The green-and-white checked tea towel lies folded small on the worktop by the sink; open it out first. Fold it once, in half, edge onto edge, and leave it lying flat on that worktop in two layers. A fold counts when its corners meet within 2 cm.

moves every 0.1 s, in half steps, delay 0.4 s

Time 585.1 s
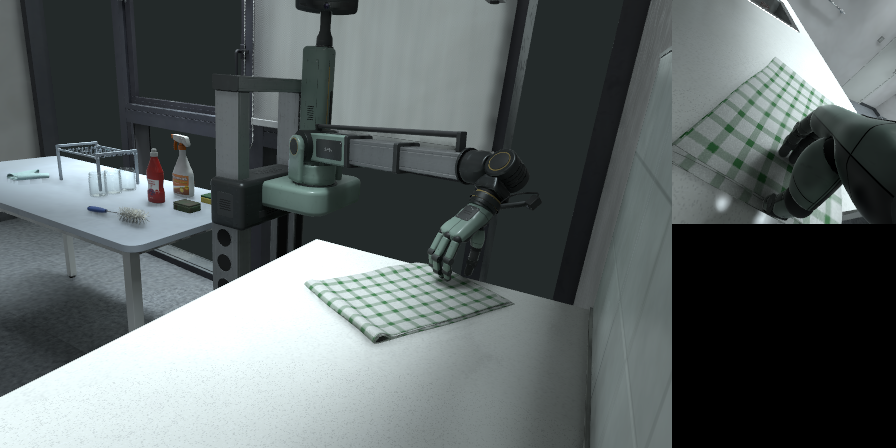C518 R568587459498600499414498449048t515515625i521578625m504578625r488579622e578539498

Rt500505500i500495500m500495500r500495500
Ri500495500r500495500
Rt500509498i500496499m500498499r500494500
Rt502525494i500487497m500494498r500495500
Rt503536488i500480495m500490497r500496500
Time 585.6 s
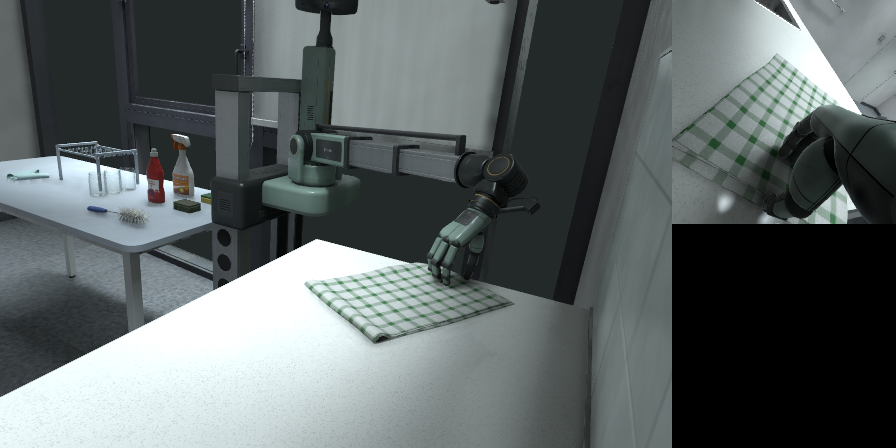C518 R568588459498600499414498449047t515516625i521577625m504577625r488578622e578540498

Rt503532488i500481495m500489498r500497500
Rt502521490i499484495m500490498r500495500
Rt502514494i499485495m500492499r500493500
Rt502515494i499483495m500493499r500494500
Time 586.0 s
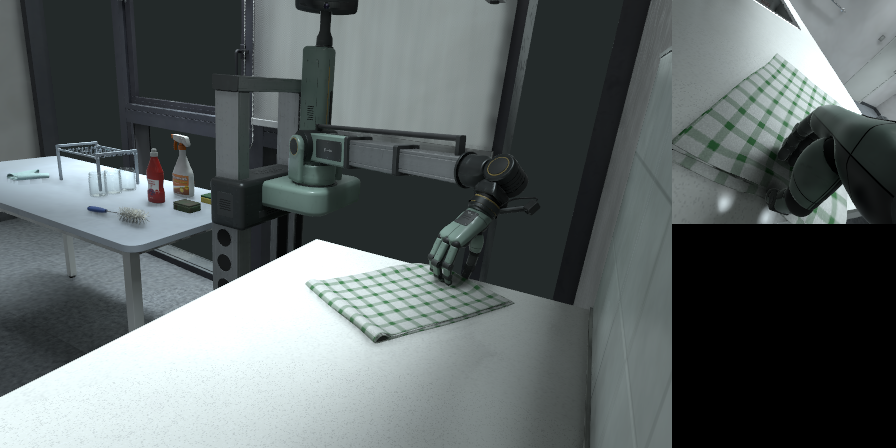C518 R568588459498600499414498449021t516533622i521567624m504571624r488571622e578540498

Rt503516492i499482494m500494499r500495500
R500502500t503518491i499480493m501493498r500495500
Rt503519490i500478492m501492498r500495500
Rt503520489
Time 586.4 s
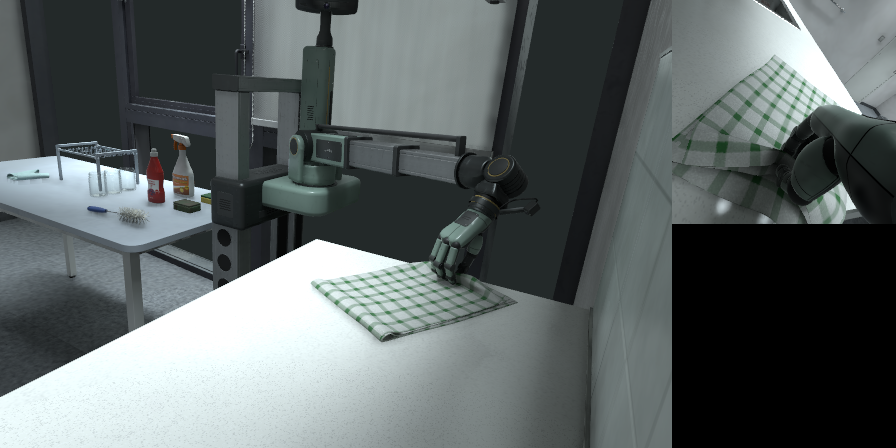C518 R568588459498600499414498449000t516548617i521562624m504560622r488564622e578540498

Rt503521489i498478491m500492497r500497500
R501496499i495478491m500492497r500497500
R501488499t503521488
R500474500t505521488i502476490m501491497
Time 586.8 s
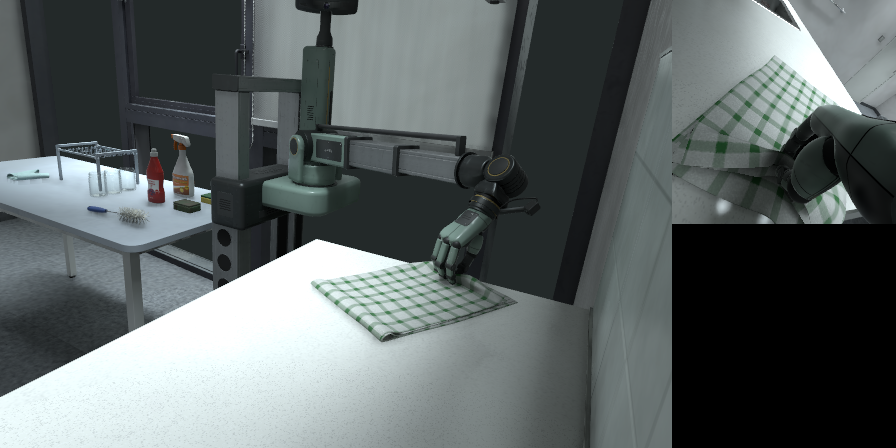C518 R568588459498600499414497449000t518548618i523560625m505557623r488558622e578540498

R500462500t505522487i503475489m501491496r500499500
R500446500t503523487i498475489m501491496r500498500
R500440500i494478490m501491496
R501452501i496476490
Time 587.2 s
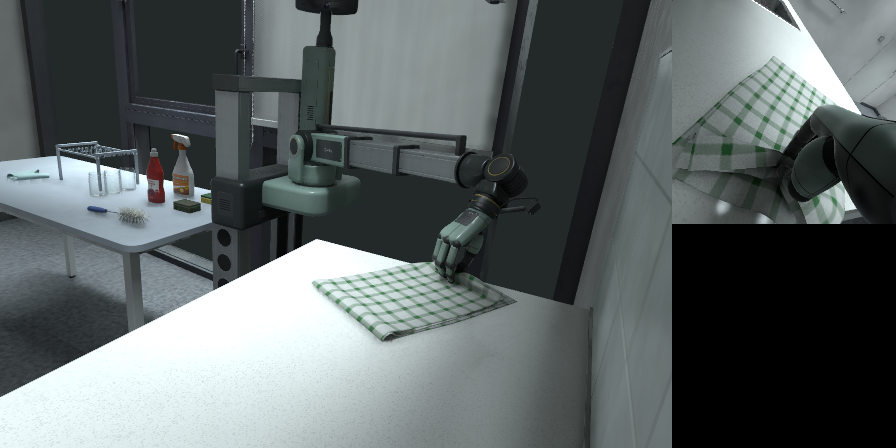C518 R568587459498600499414498449000t515549619i518561625m503556624r488555622e578539498

Rt504522487r500499500
Ri498474489
R500496500t503523486m501490495r500498500
hold
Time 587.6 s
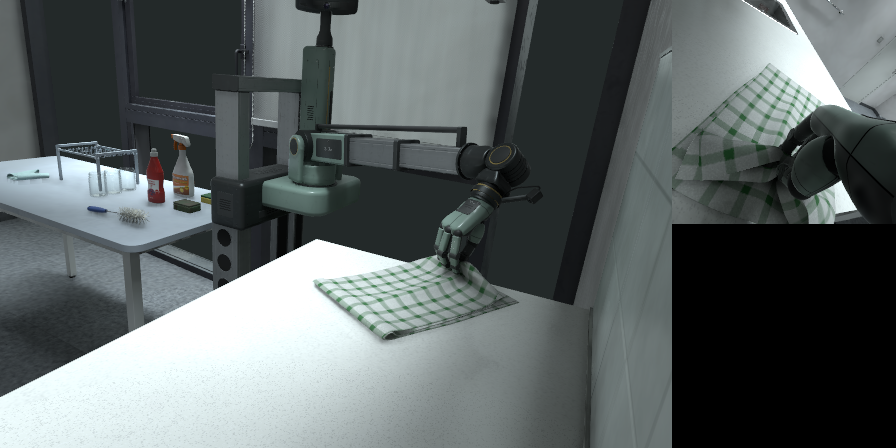C518 R568580459498600499414498449000t516551619i521560626m504555624r488553622e578532498

Ri497474488
Rt504524486
hold
Rm501489495
Ri497473488
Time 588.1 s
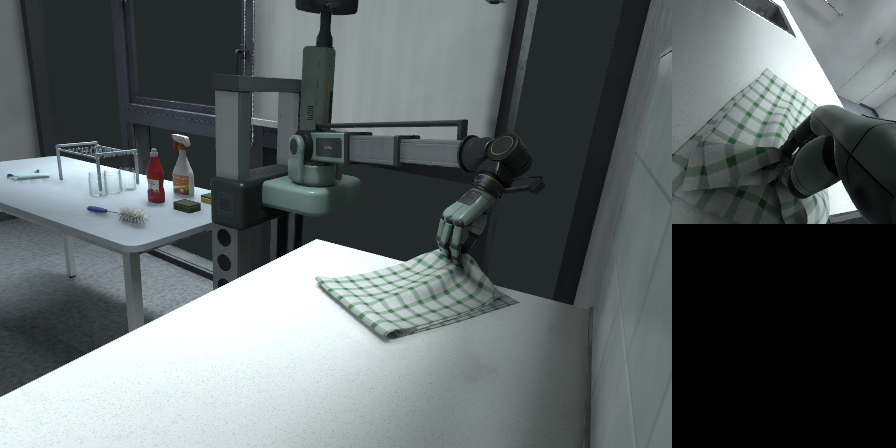C518 R568577459498600499414498449000t516551619i522560626m504555625r488551622e578531498

Rr500499500
Rt504524485
R500496500m501488494
R488474492499500501500
R473444483497500503500
R455418472496500504500i497472487
R442402465497500506500
R434398460497500506500
R428396457496500507500
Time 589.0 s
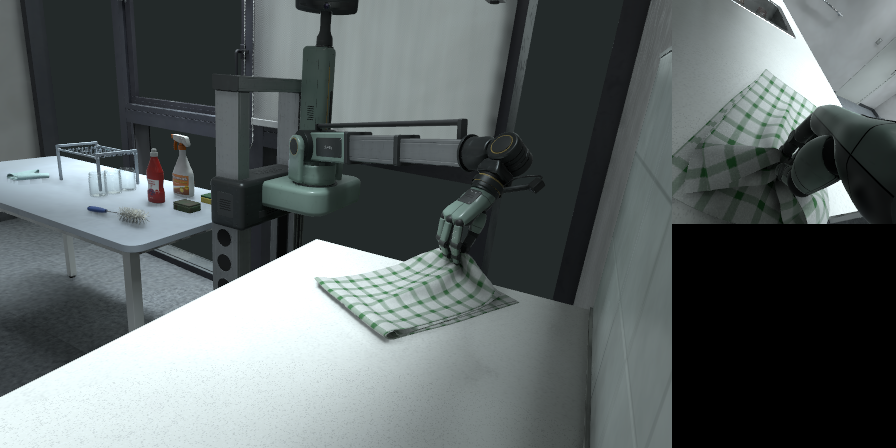C518 R567575458497600499414497449000t516551620i522560627m504555625r488550622e577528497

R423400456496500507500
R421402453496500507500
R418406450496500507500
R416408449495500509500
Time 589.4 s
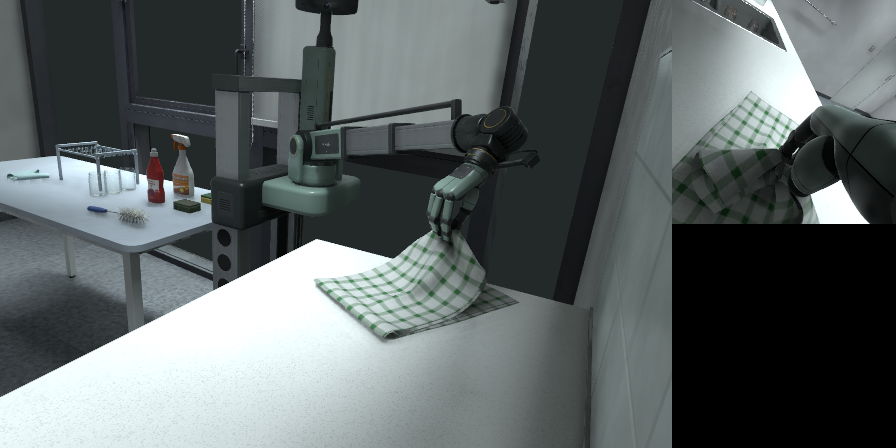C518 R558560452495600497414494449000t516551620i522560627m504555625r488550622e570516492

R413412449495500509500
R410416446495500509500
R405426444495500509500
R399438441495500509500
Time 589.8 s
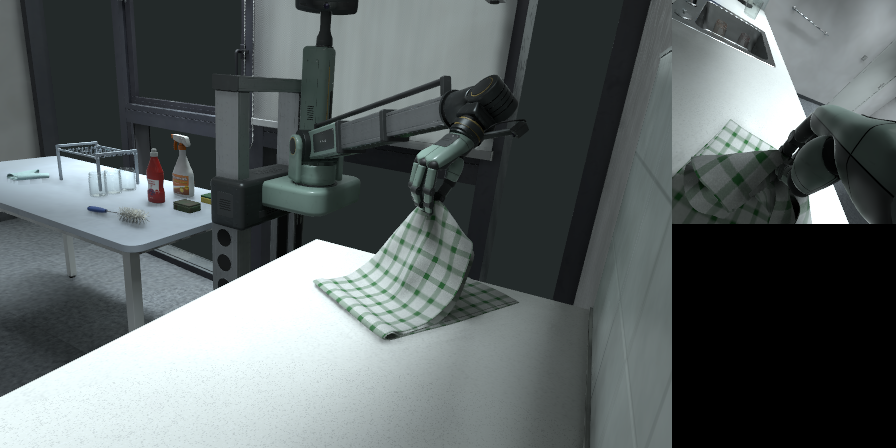C518 R545545445491599495415490449000t516551620i522560627m504555625r488550622e561504486

R396454438495498509500
R390468436495494509500
R389478434495490509500
R387482433493486507500
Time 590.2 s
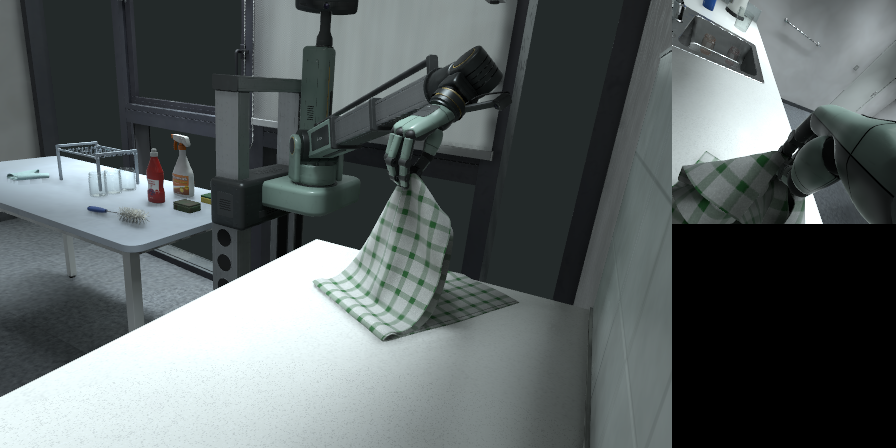C518 R528532435486599492415484449000t516551620i522560627m504555625r488550622e551495479

R386486435493482507500
R386490435493480507500
R386496435492482509500
R387504436492484509500
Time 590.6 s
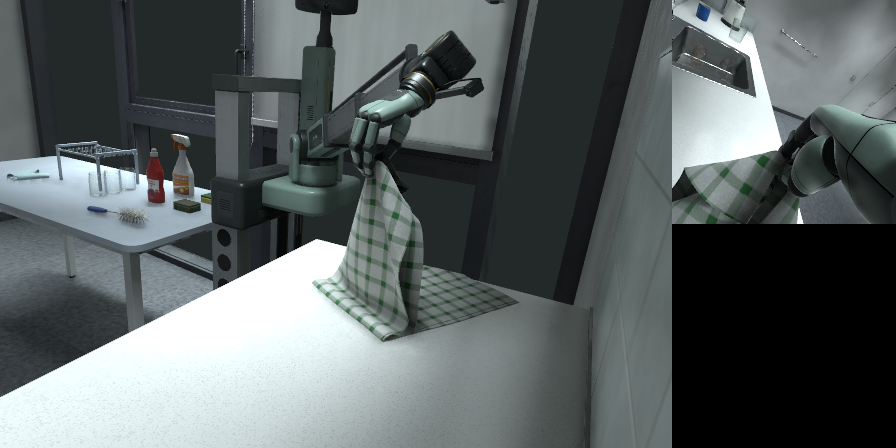C518 R514529426483598490418480446000t516551620i522560627m504555625r488550622e537493472

R390518436490488510500
R393536439489490512500
R399554441488492513500
R403566445488494513500
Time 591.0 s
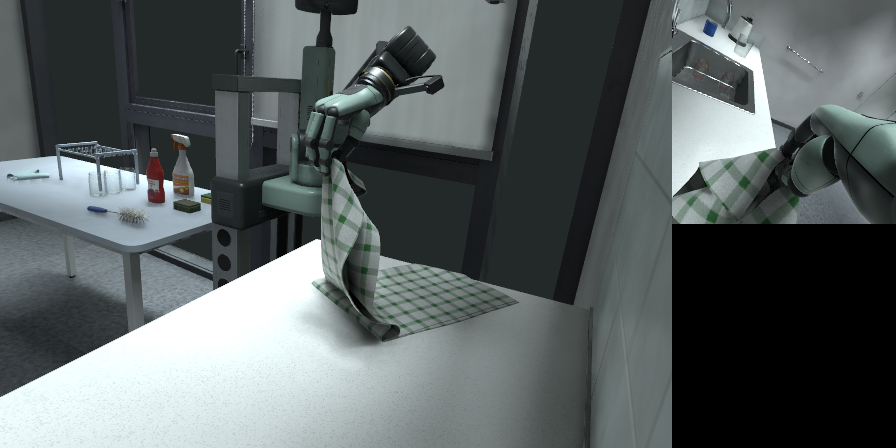C518 R496528415480597484424475439000t516551620i522560627m504555625r488550622e520494466

R409576448488494513500
R415584451489494512500
R418590453489492512500
R423594456489490512500
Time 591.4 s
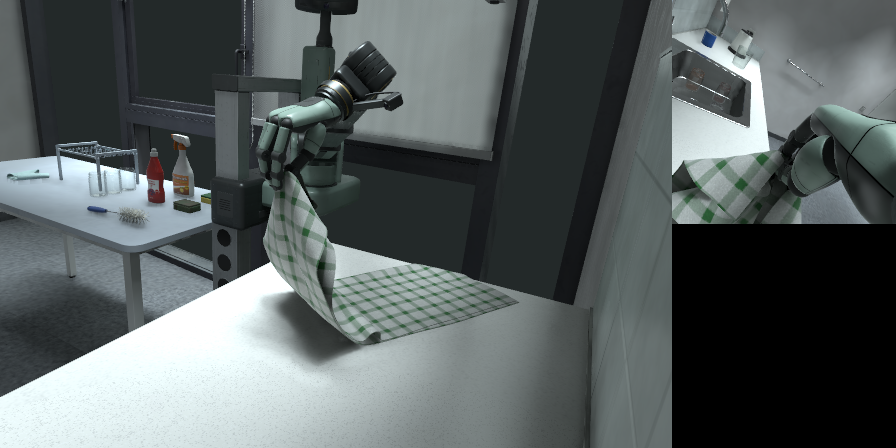C518 R479535405475594478429467437000t516551620i522560627m504555625r488550622e507503460

R426600459489490512500
R432606461489490512500
R437610465489488509500
R442614468489488509500
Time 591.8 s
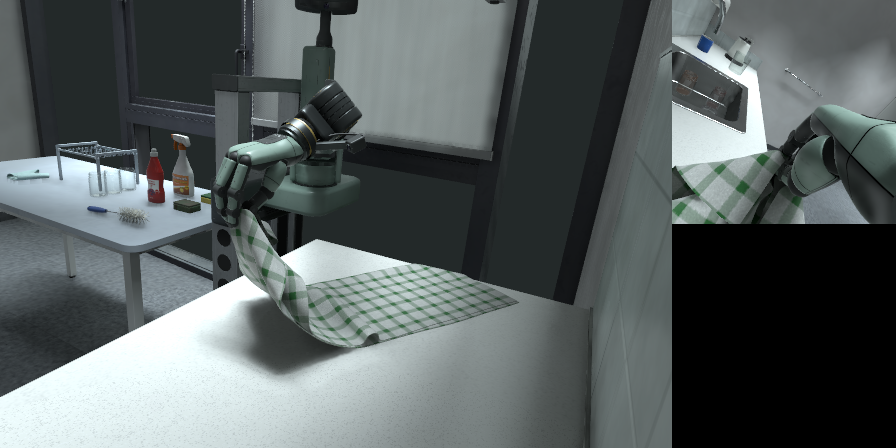C518 R466548397471591472434460437000t516551620i522560627m504555625r488550622e496518456

R448614473490486507500
R454612476490488507500
R465600481492488506500
R473584485495490506500
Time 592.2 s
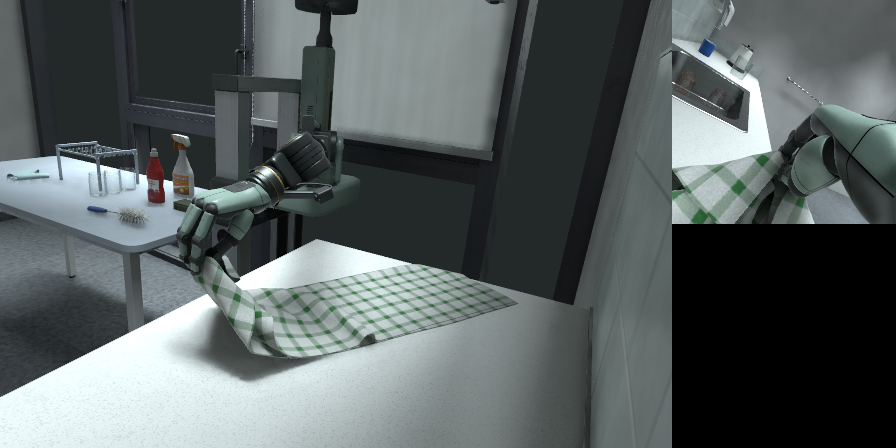C518 R456565391468588466440453436000t517551620i522560627m504555625r488550622e487536454

R483556492
hold
hold
hold
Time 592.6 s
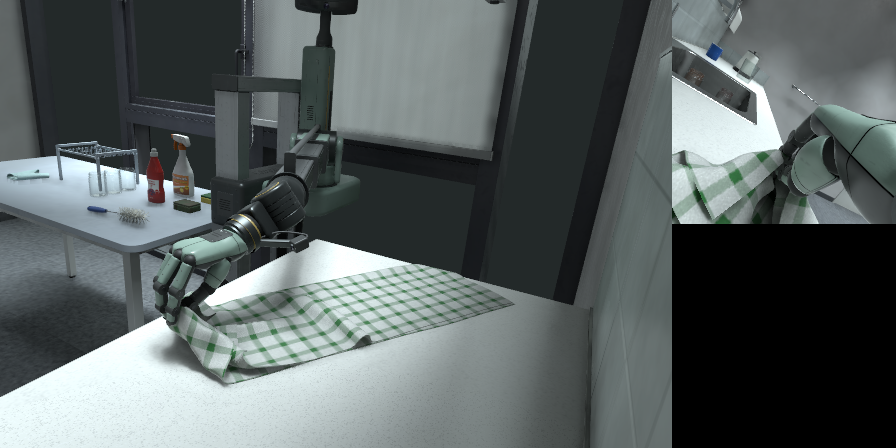C518 R449581387467585460446448434000t517551620i522560627m504555625r488550622e480552453

hold
hold
hold
hold
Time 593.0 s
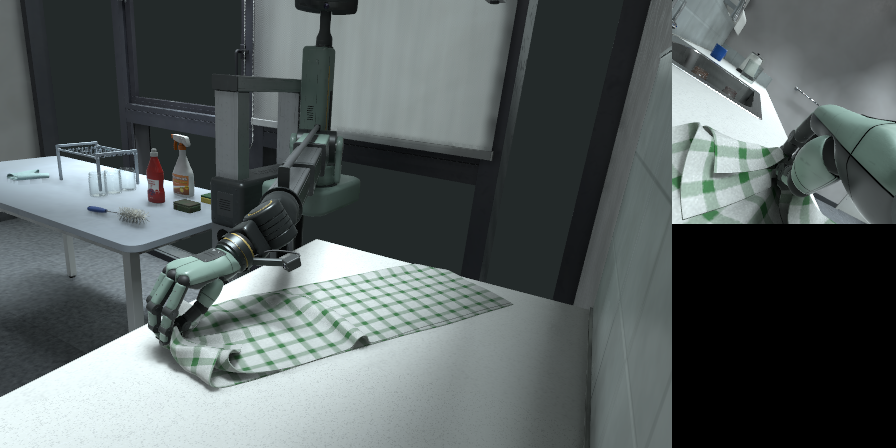C518 R448585387467585459447447433000t517551620i522560627m504555625r488550622e478556453

R504496501
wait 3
Rt502518490i497478490m501492496r500502500
Rt500499500i498491496m500501499r499508500
Rt499482504i501502498m500509500r500514501
Rt499477505i503504499m501510501r500510500
Rt499477505m501510501r500508499
Rt500490501m500503500
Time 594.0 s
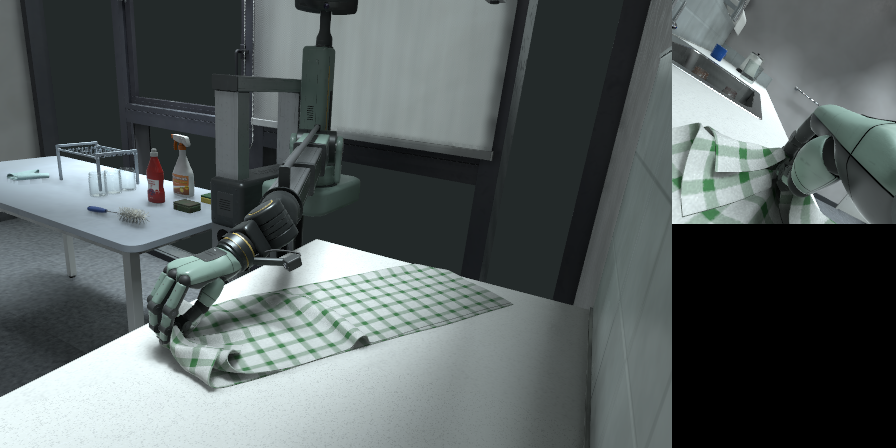C518 R448585387467585459447447433000t516550620i518561626m503555625r488553622e478556453

Rt500499500r500502500
R500498500
R488498495496490502500
R473500485493478504500
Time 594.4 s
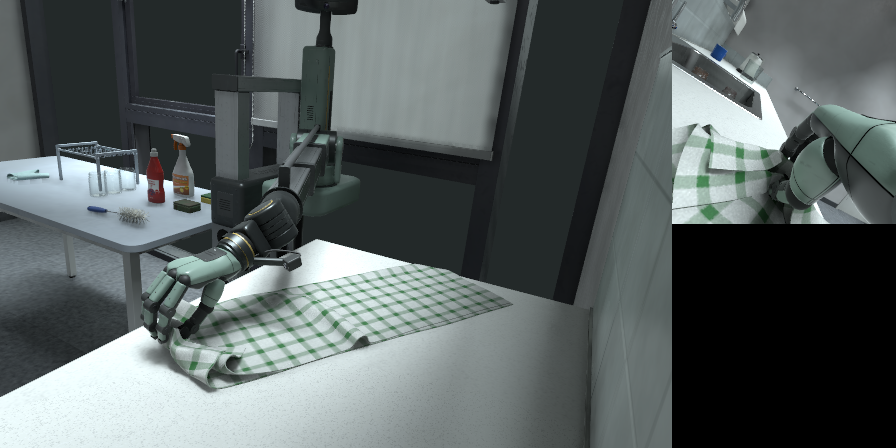C518 R448585387467585459447447433024t515527625i521565625m504566625r487565621e478556453

R457502479490466505500
R448504473489460506500
R447504472489458506500
R445502474489460506500t500499500i500501500m500501500r500501500
R457476482490468505500t500495500i500504500m500503500r500504500
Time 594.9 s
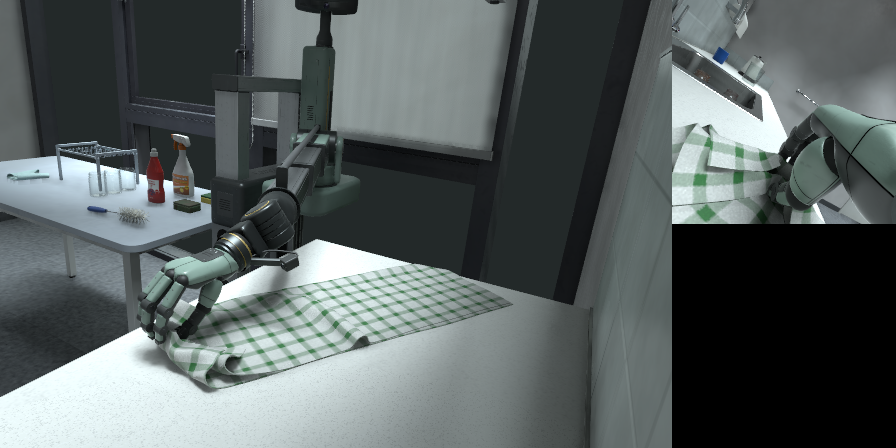C518 R446585386468584456452445431022t515529624i521565625m504565625r487565622e473558454

R472442495t499496500i500501500m500501500r500501500
R500414514497494500500t499493500i500503500m500503500r500504500
R531404531501506499500t500499500i500501500m500501500r500501500
R565422547508516497500t500497500i500504500m500505500r500505500
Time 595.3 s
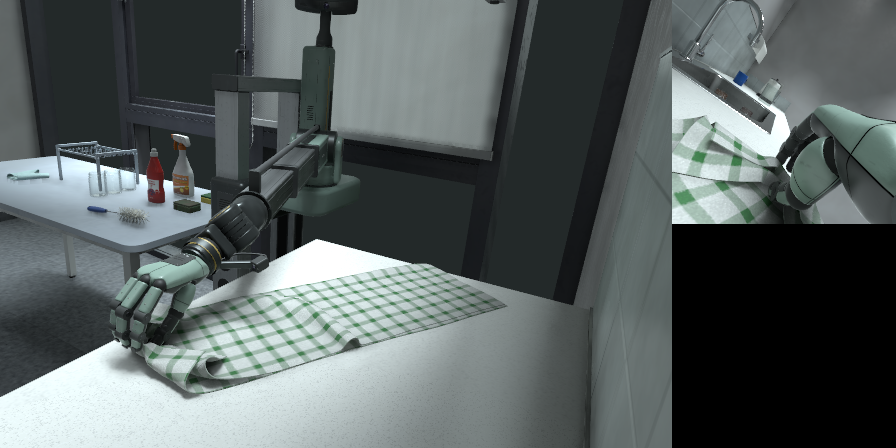C518 R439586381476580445469441426021t516530624i521566625m504566625r487566622e458560455

R594446555514526494500t501500500i500502500m500502500r500501500
R611468560518534492500t500496500i500504500m500504500r500504500
R622480559519538491500t500495500i500504500m500504500r500504500
R625486559519540488500t500496500
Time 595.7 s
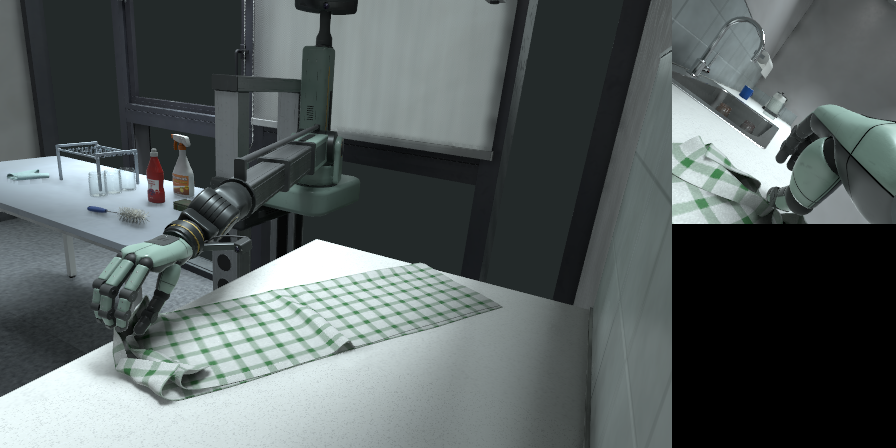C518 R438574383479580443472440425030t515524624i521569625m504568625r487569622e460549458

R625490557519540488500
R598494545515530490500
R562496528510520495500
hold
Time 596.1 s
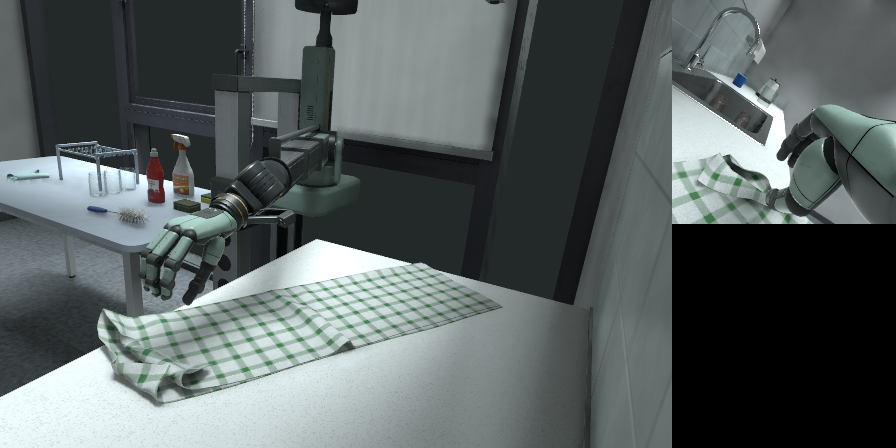C518 R454570392474585455457448426039t515520624i521573625m504574625r487574622e481541462

hold
hold
hold
hold
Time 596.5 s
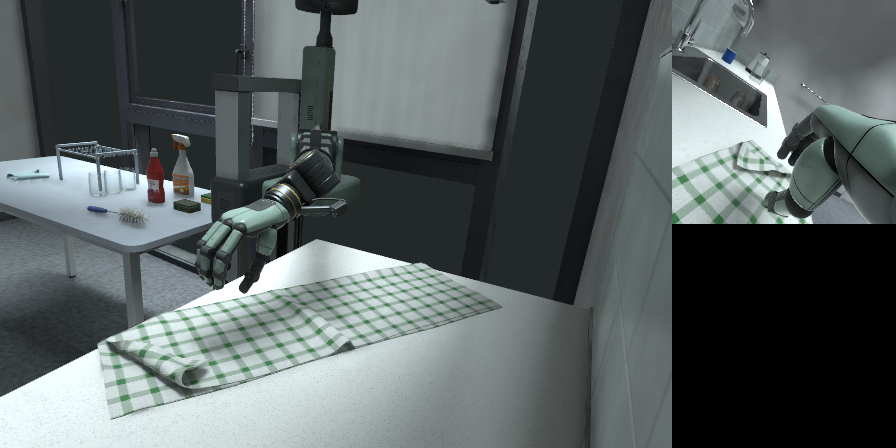C518 R468569399472590465443456431041t515519624i522574625m504575625r487575622e495538463

hold
hold
hold
R501498501
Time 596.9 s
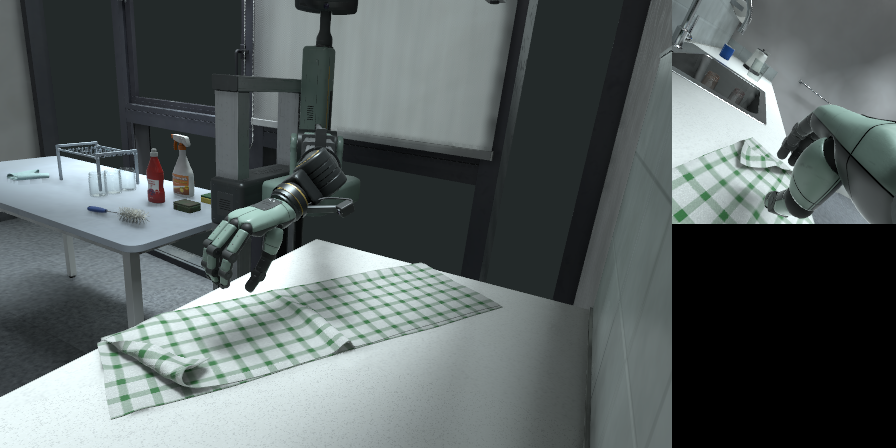C518 R469569399472590466443456431041t515519624i522574625m504575625r487575622e495538462

R503498500500498500500t500502500i499498500m500499500r500498500
R510500501500488500500t500503500
R521504501500474500500t501510499i500495499m500498500r500496500
R528508502500462500500t500502500i500498500m500498500
R533512500500456500500t500502500i500498500m500499500r500497500
R533514500500454500500t500512497i500492498m500496499r500497500
R534518502499454499500t499500500i500498500m500498500r500497500
R534524502499452499500t499501501i500497501m500496501r500496500
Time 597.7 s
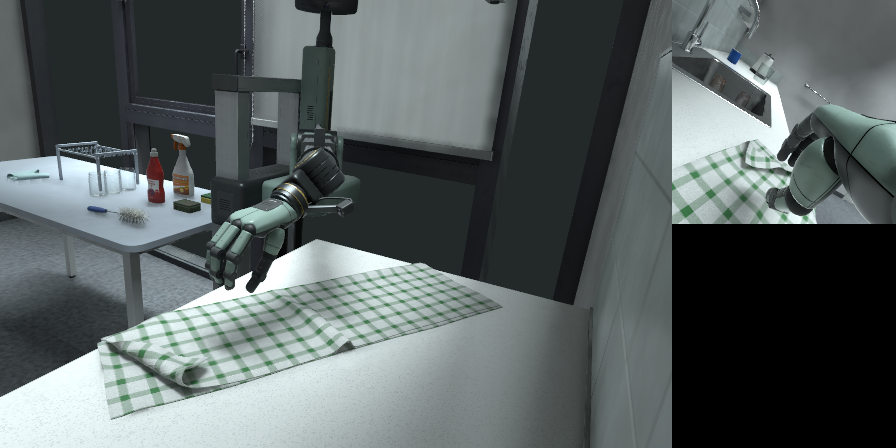C518 R471570399475590464450456425031t516525624i521570625m504573625r487571622e494538465

R534534502499454499500m500496501
R527550500500462500500t500501501m500495500r500498500
R518564501500474500500t501508499i500495499m500497499
R511568500t500501500i500499500m500498500
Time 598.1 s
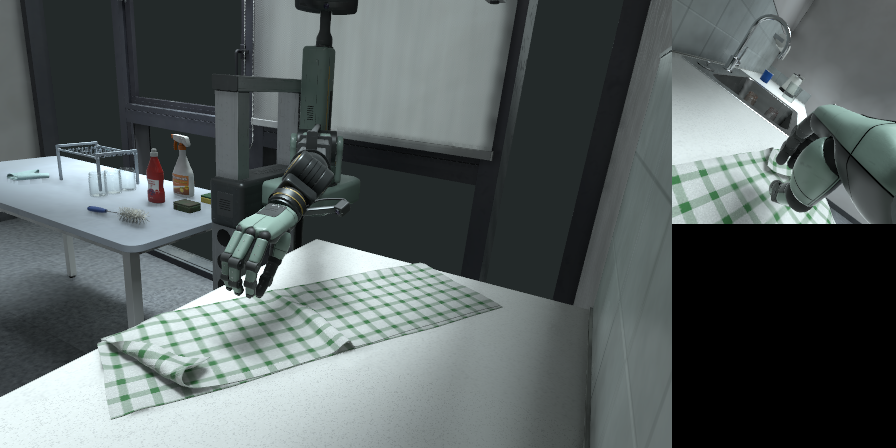C518 R476573399484590459469456415026t515528624i521567625m504570625r487568622e489541469

R507562498
R515544492500496497500i500502500
R525522482t500498500
R540508475500496500500
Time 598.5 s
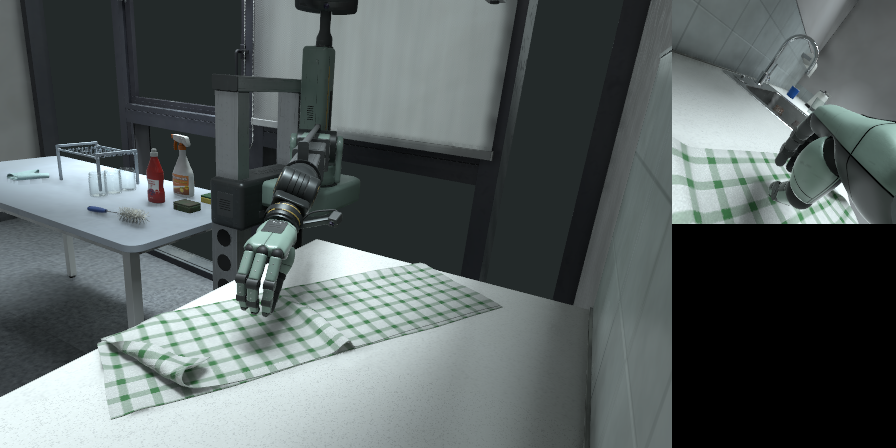C518 R480582399492590457485456411018t515531624i521563625m504565625r487566622e486548471

R550504467500494500500
R558502461500492500500
R564502458500492500500
R571502457500492500500t501497501
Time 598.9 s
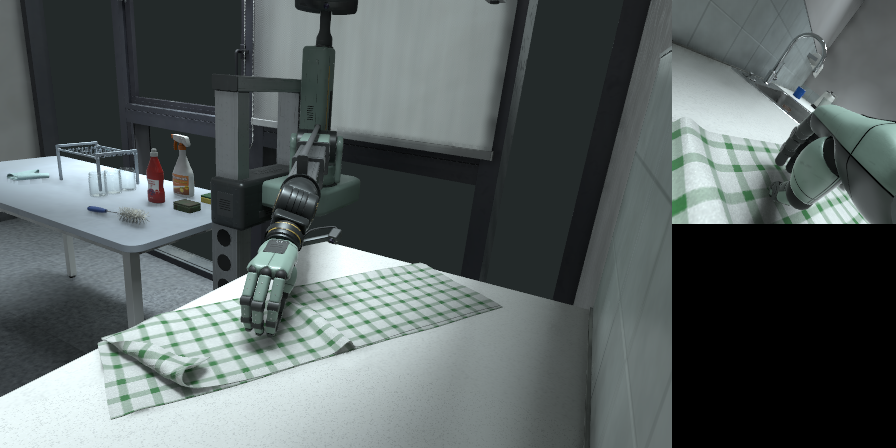C518 R483586397493590457485456411019t514530624i521565625m504564625r487566622e487553469

R573502456500492500500
R572502458500492500500t502496501
R574502459499492501500
R575502461494492500500t502495501
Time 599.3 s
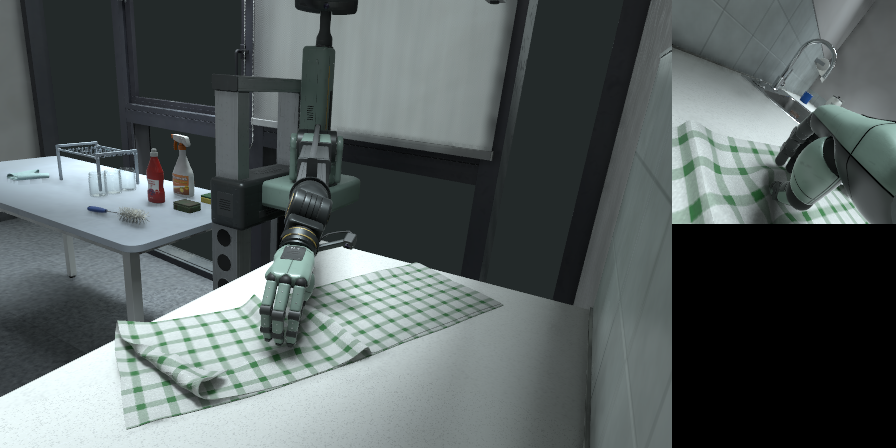C518 R492586391495590456489456411019t514531624i521565625m504564625r487566622e493553463

R575502463490492502500
R577502468483492501500
R580502470480492501500
R577502473475492501500t502495501
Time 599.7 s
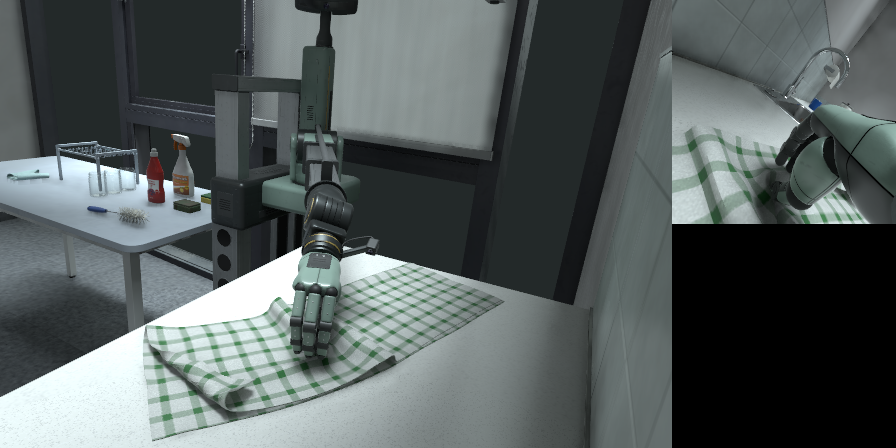C518 R503586385496590456493456411020t515530624i521565625m504564625r487566622e501553457

R574502476473492500500
R567502481473494500500t502495502
R558502485476494499500
R542502490483496501500
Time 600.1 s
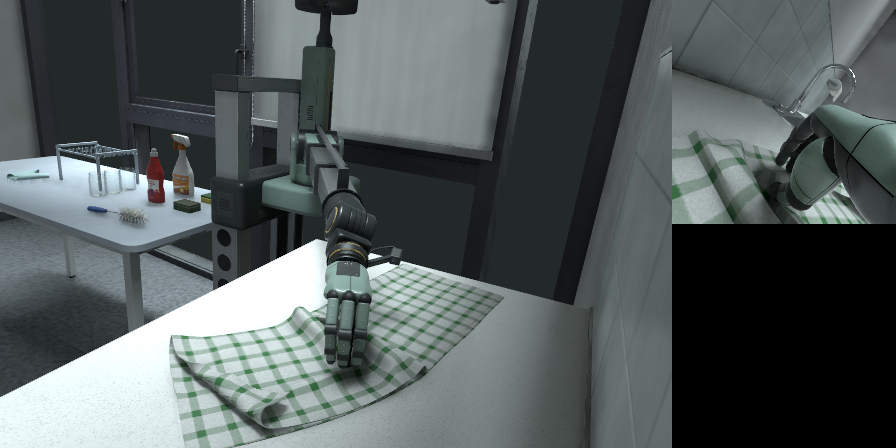C518 R514586380498585448497448415020t515530624i521565625m504564625r487566622e510557454

hold
Rt502494501
hold
Rt501493501
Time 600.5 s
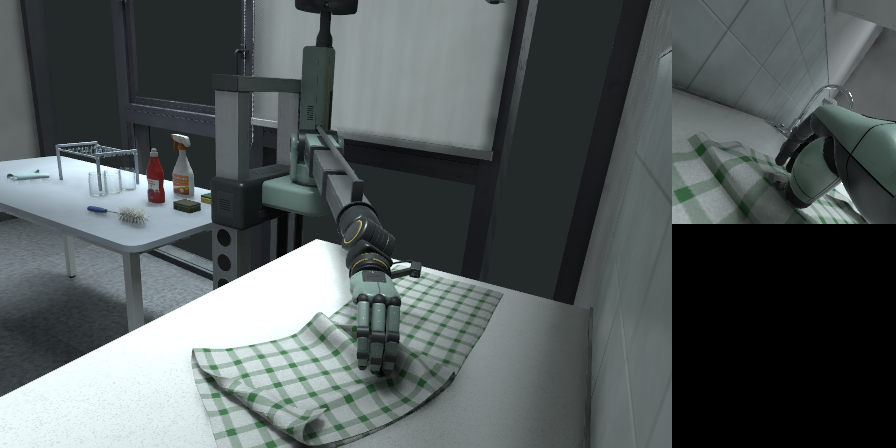C518 R523586377499578437499437422020t515530625i521565625m504564625r487566622e516562455

hold
Rt501493500
hold
hold
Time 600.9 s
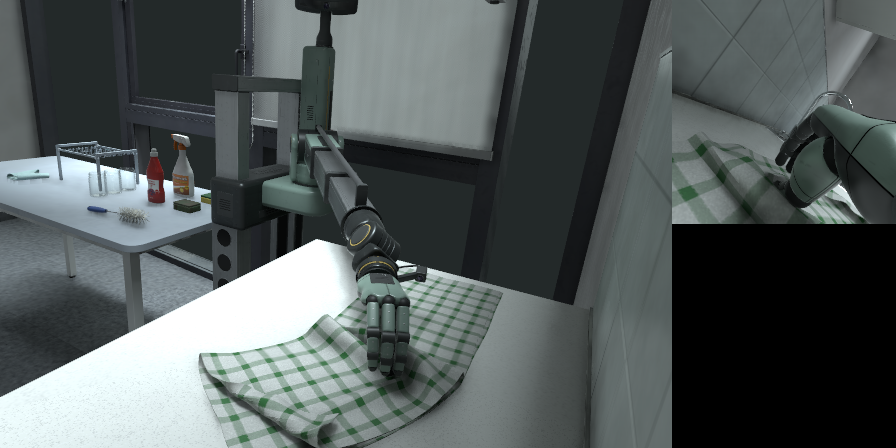C518 R525585376500577436500436423020t515530625i521565625m504564625r487566622e517563455

hold
R500502500
hold
R502484504503500500500t500499501i500498500m500498500r500498500
R502452513511500500500t500502500r500495500
R491430522521502501500t501512497i500493498m500495498r500494500
R468428528533502500500t500502500i500498500m500498500r500498500
R439446533541504500500t499501501i500499501m500498500r500499500
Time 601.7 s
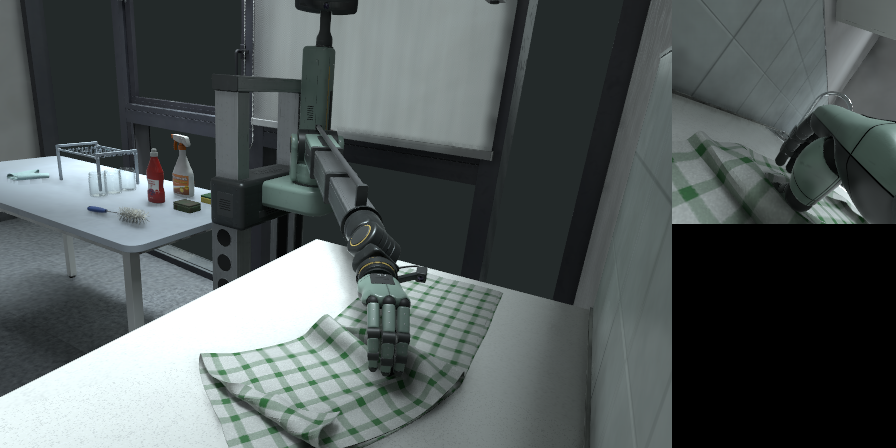C518 R525586376500577436500436423021t515529624i521565625m504564625r487566622e518563454

R411466537547508497500t500504499i500498500m500498500r500497500
R391482538547510497500t500498500i500500501m500499500r500499500
R380494538545514496500t500499500i500499500
R391516532538512497500t501509498i500494498m500498499
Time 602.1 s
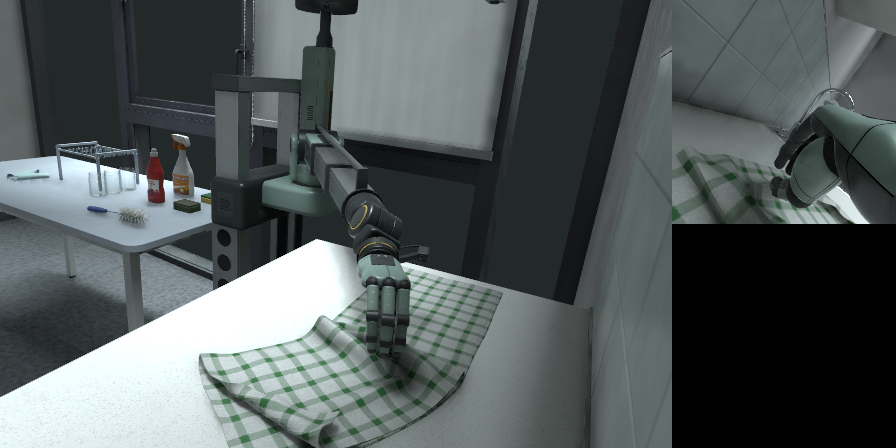C518 R522577379499583445499445417012t516534623i521560625m504561625r487561622e515549455

R417546524528510499500t500498501i500499500m500500501r500501500
R451566514517506499500t500498500i500501500m501500500
R475572507t499495502i500503501m500501501
R487558499501502501500
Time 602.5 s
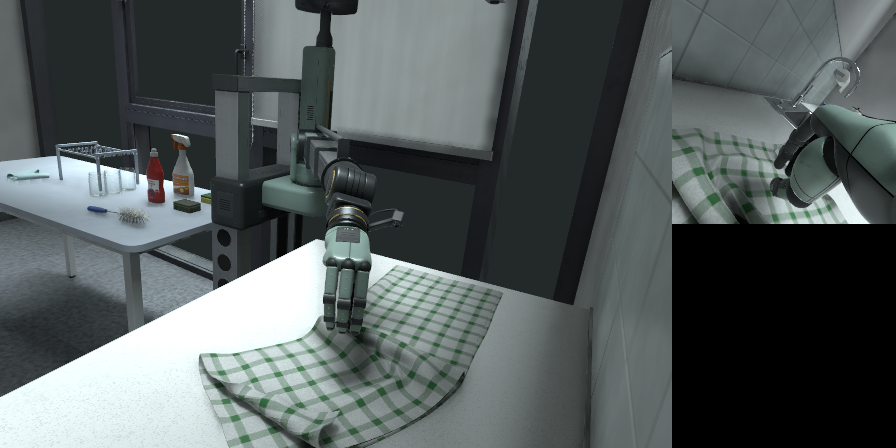C518 R506575386498594466493466406011t515534623i521559625m504559625r487559622e501538453

R490534490496502502500
R487514482487502502500
R482504475482502502500
R481504468475502504500
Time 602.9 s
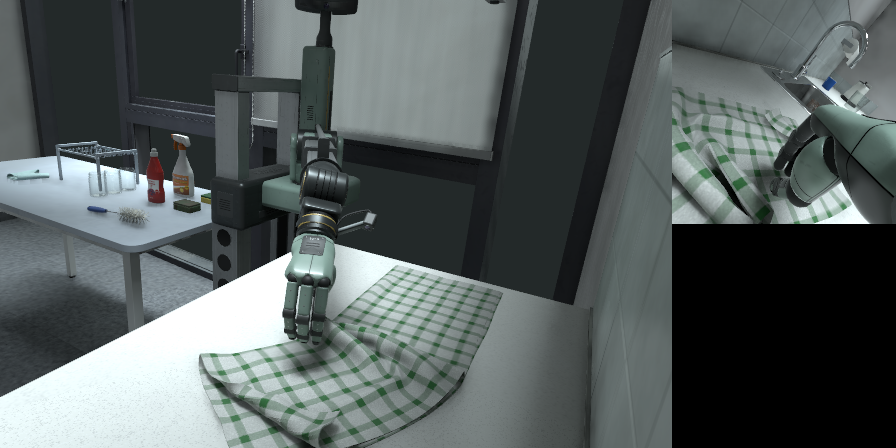C518 R497585388498597476490476404011t515534624i521559625m504559625r487560622e496545452

R477504463468502505500
R477502463462502506500
R477502463456502506500
R480502465454502506500t499497500
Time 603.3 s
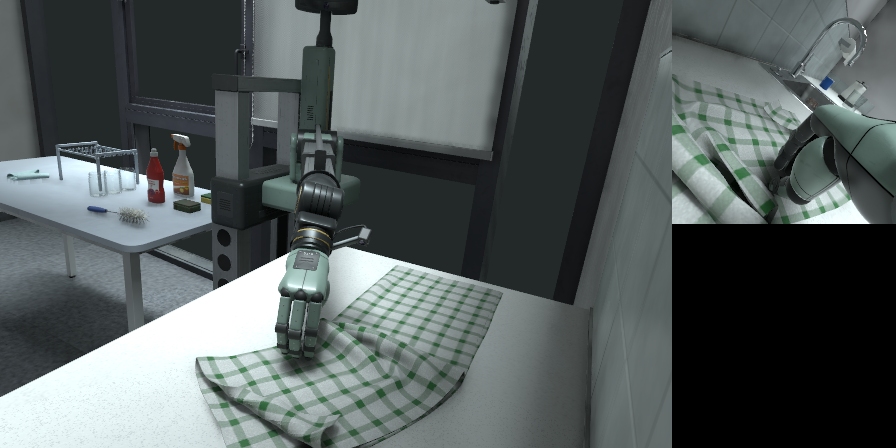C518 R495587385496595470489470405009t515535624i521559625m504559626r487560622e495548452

R485502467452502507500
R489502471454502506500t499496501
R495502476461500504500
R498502482466500504500
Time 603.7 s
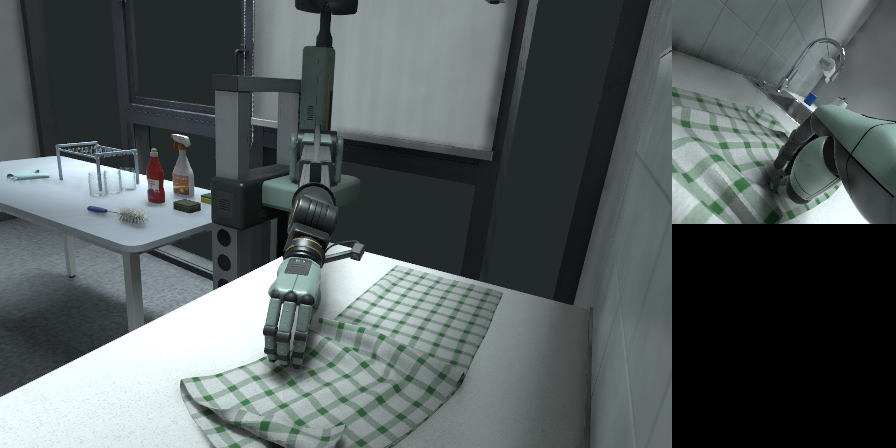C518 R491587379493588452489452413008t515536624i521559625m504559626r487560622e493557453

R501500484475498504500t500497501
R501490493487498502500
R501476499501500499500t500496501
R500464503513500498500
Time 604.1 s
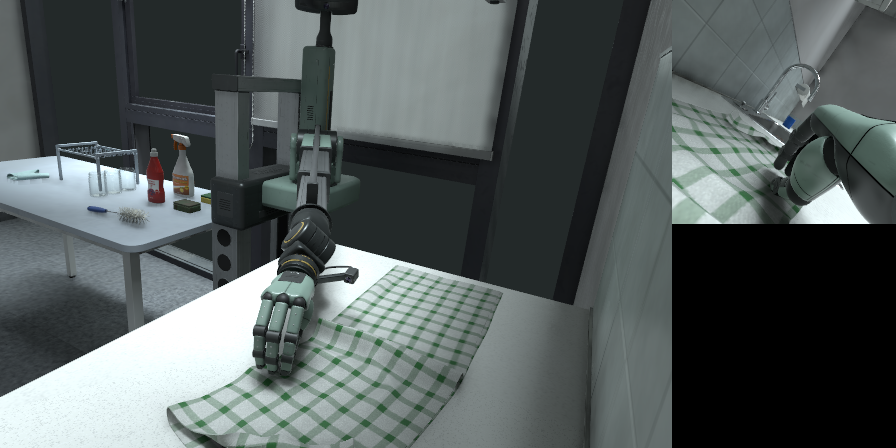C518 R489586374490574434489433426010t515535624i521559625m504559626r487560622e492566453

R500456506518500498500t500499500
R503450511527500498500t500502500
R509444519535498495500t500502499
R524440530544494494500t500499499i500503500m500503499r500502500
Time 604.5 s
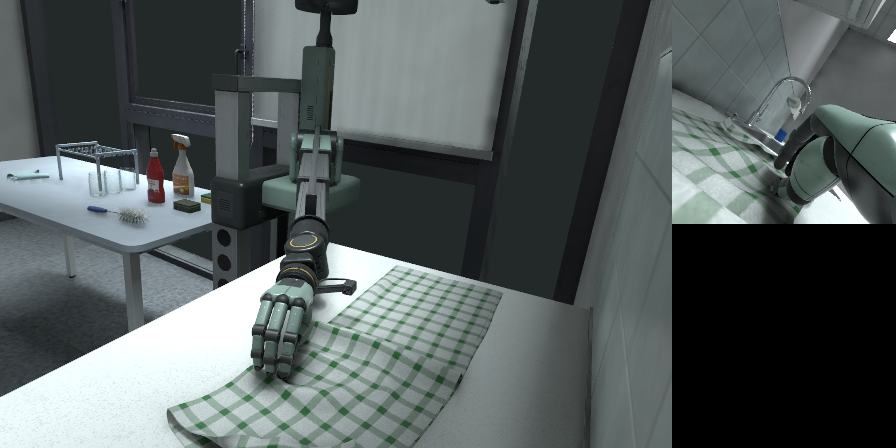C518 R488585372490570429490429431012t515532625i521559625m504559626r487560622e492566453

R537446543546486494500t500501500i500501500m500500499r500500499
R551456553545478496500t500497500i500503500m500503500r500503500
R562462563542472496500t500499500i500501500m500501500r500501500
R569468570540468499500t500496500i500504500m500505500r500505500
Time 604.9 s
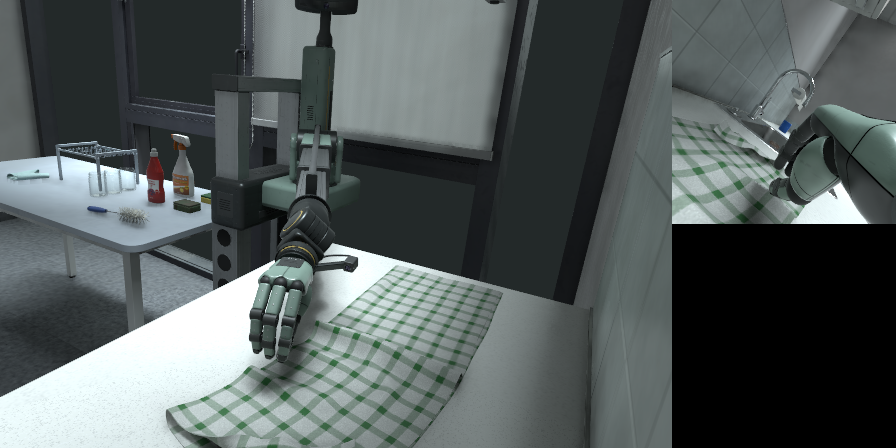C518 R488578374491579440488439422011t515533624i521559625m504560626r487560622e492552452

R573472574535464500500t500499500i500501500m500501500r500501500
R576476577533460500500t500497500i500503500m500503500r500503500
R579480579530458503500t500499500i500501500m500500501r500501500
R585484582527456503500t500496500i500504500m500504500r500504500
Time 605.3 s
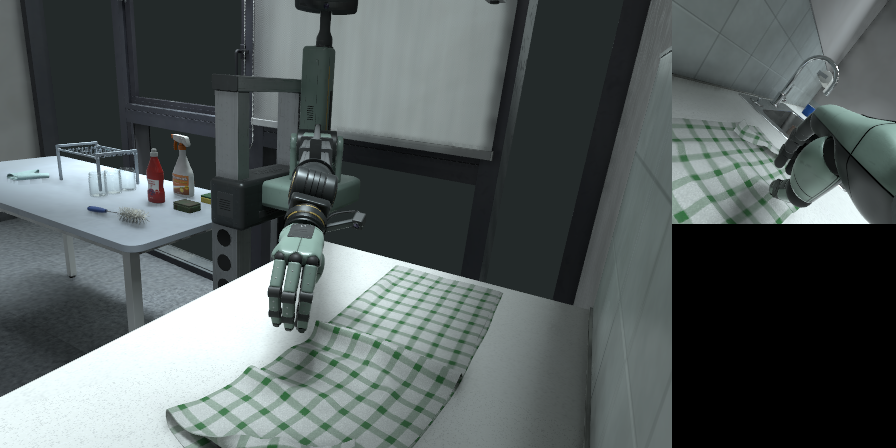C518 R496572383498591459496459409016t515531624i521562625m504562625r487562622e494537454

R591488587526456505500t500499500i500501500m500501500r500501500
R594494593523456505500t500497500i500503500m500503500r500503500
R595496597520456505500t501500500i500501500m500501500r501500500
R595500600516456507500t501496500i500504500m500504500r500503500
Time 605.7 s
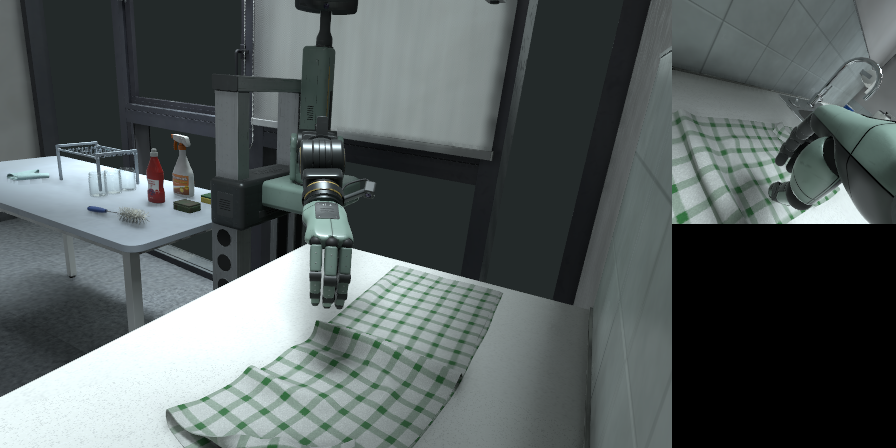C518 R507569395503597476515476404021t515529624i521565625m504565626r487566621e497529459

R598506600514458505500t500499500i500501500m501500500r500501500
R597514599513458507500t500496500i500503500m500503500r500503500
R597518599512460505500t500499500i500501500m500501500r500501500
R597524599510460507500t500496500i500503500m500504500r500504500
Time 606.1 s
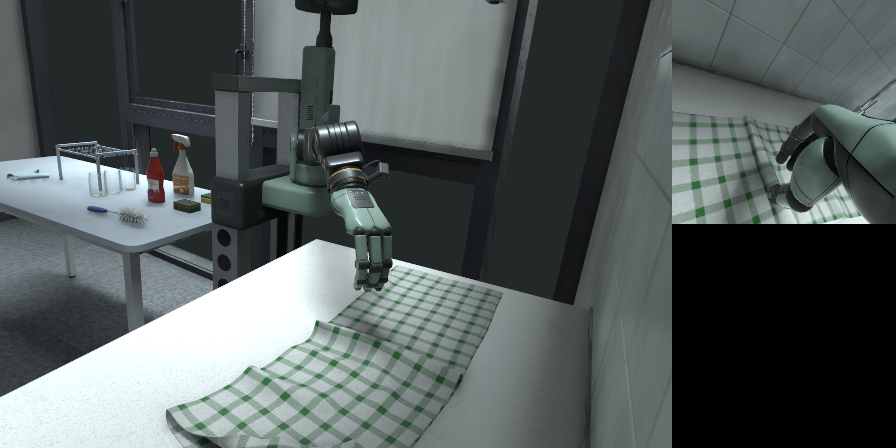C518 R521568410504599488538487408026t515527624i521568625m504568625r488568621e504525465

R597526599509460505500t500499500i500501500m500501500r500501500
R597532599507460504500t500496500i500503500m500503500r500503500
R594534596506462503500t500494500i500506500m500506500r500506500
R575530575503470503500t500491500i500509500m500509500r500509500
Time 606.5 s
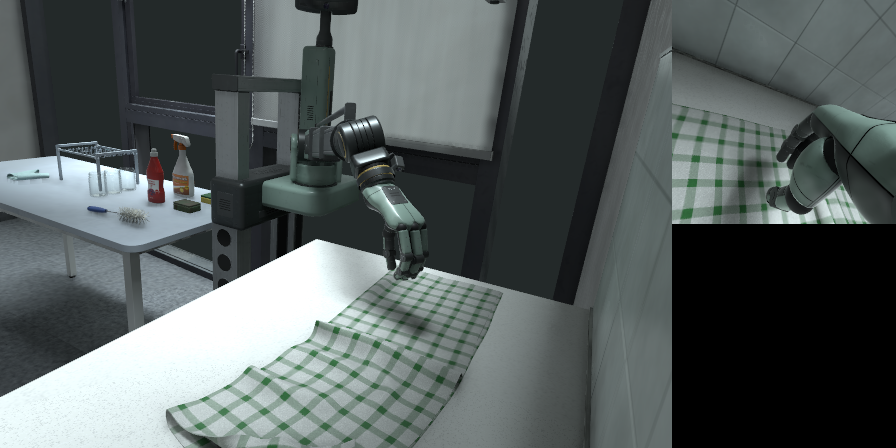C518 R536570425503600495558494418032t515524624i521571625m504570625r488571622e513525474

R548518548t500490500i500510500m500510500r500510500
R522508523500492500500t500489500i500511500m500511500r500511500
Rt500489500i500511500m500511500r500511500
Rt500489500i500511500m500511500r500511500
